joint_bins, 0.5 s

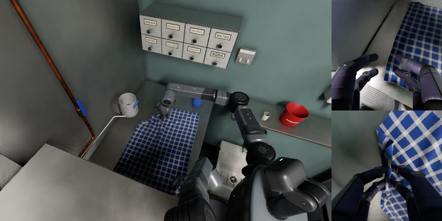R joints 76 74 -77 83 -106 75 43, 675 -518 49, 25 -17 -95, -79 53 -31, 0, tips 22 -4 176, 22 14 176, -22 11 176, -22 -7 177. L joints 138 -6 -121 124 -88 68 52, 390 -21 61, 56 25 -79, 38 -92 -2, 44, tips 22 32 176, 22 -31 176, -22 -32 176, -22 32 176. Torso joints 643. Camera 364 235 1078, 22 -60 -77, -93 -36 1

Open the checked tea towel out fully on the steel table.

128 125 129 122 135 134 123 0 128 128 128 128 128 128 128 128 128 128 128 128 128 128 128 128 128 128 128 75 128 128 128 128 128 128 128 128 128 128 128 128 128
